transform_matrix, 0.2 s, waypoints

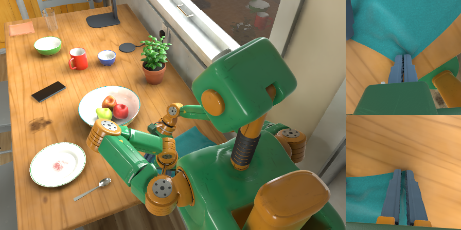R 393 109 16, -14 56 -82, 97 25 0, 7. L 298 66 15, 19 -10 -98, -50 -86 -1, 2. Camera -220 303 916, 63 -30 -72, -41 -91 3
right matrix: -0.208 0.968 -0.144 0.393 0.790 0.253 0.558 0.109 0.576 0.002 -0.817 0.016; gripper: 0.007
left matrix: 0.844 -0.504 0.186 0.298 -0.494 -0.864 -0.101 0.066 0.211 -0.007 -0.977 0.015; gripper: 0.002

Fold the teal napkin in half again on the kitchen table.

right matrix: -0.210 0.966 -0.151 0.395 0.792 0.258 0.553 0.106 0.574 -0.003 -0.819 0.029
left matrix: 0.849 -0.504 0.158 0.299 -0.495 -0.864 -0.091 0.065 0.182 -0.001 -0.983 0.028; gripper: 0.000
